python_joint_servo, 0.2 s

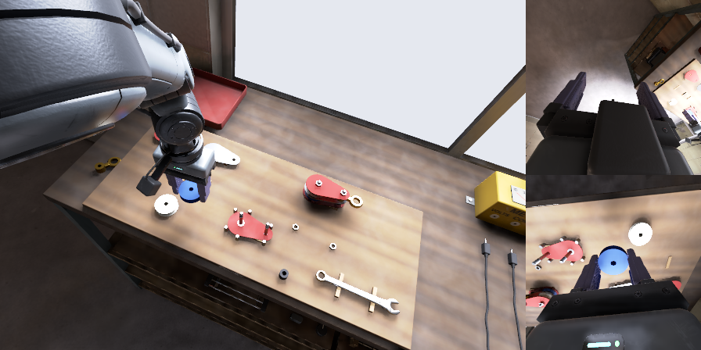R joints 15 123 -49 125 -48 11 129, 241 -547 109, 0 0 -100, 33 94 0, 48. L joints 129 -3 -115 66 -84 46 153, 527 -7 349, 0 0 -100, 0 -100 0, 94. Torso joints 547. Camera -86 -631 632, 57 -10 -82, -5 -99 9
right.servo_j([0.266, 2.152, -0.857, 2.173, -0.832, 0.192, 2.253])
right.gripper.move(0.048)
left.servo_j([2.253, -0.058, -2.009, 1.154, -1.459, 0.807, 2.672])
left.gripper.move(0.094)
torso.move(0.547)

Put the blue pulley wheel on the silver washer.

right.servo_j([0.285, 2.173, -0.913, 2.122, -0.809, 0.230, 2.220])
right.gripper.move(0.040)
left.servo_j([2.253, -0.059, -2.010, 1.153, -1.459, 0.807, 2.671])
